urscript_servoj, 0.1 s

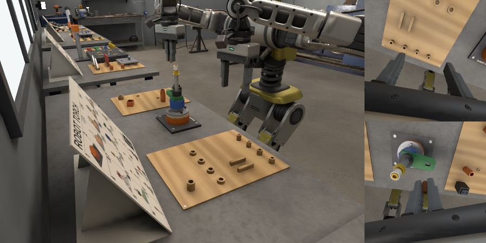R joints 106 24 -87 96 -74 97 -127, 415 -55 1034, 0 0 -100, 36 -93 0, 9. L joints 102 68 -84 117 102 -103 -120, 371 287 1010, 0 0 -100, 17 -99 0, 70. Torso joints 368. Base. Camera 814 836 1236, -40 -81 -44, -89 45 -2
servoj([1.8543, 0.4131, -1.5262, 1.6833, -1.2927, 1.7001, -2.2201]) # right
rq_move(234) # right
servoj([1.7726, 1.1860, -1.4639, 2.0377, 1.7744, -1.7947, -2.0914]) # left
rq_move(94) # left
set_torso([0.368])
set_base([0.000, 0.000, 0.0000])

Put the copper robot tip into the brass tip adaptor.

servoj([1.8685, 0.2744, -1.4761, 1.5451, -1.2848, 1.7518, -2.5178]) # right
rq_move(255) # right
servoj([1.7724, 1.1854, -1.4637, 2.0372, 1.7752, -1.7945, -2.0910]) # left
set_base([0.000, 0.000, -0.0001])
